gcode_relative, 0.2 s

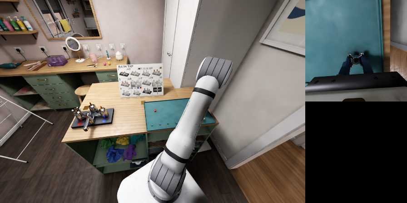R 299 -520 35, -1 0 -100, -50 -87 0, 30. Base. Head -31 43. Camera -5 108 657, 63 -38 -68, -51 -86 0

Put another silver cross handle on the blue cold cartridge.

G91 G1 X19.5 Y40.6 Z9.5 A0.0 B-0.1 C-2.3 S21.9
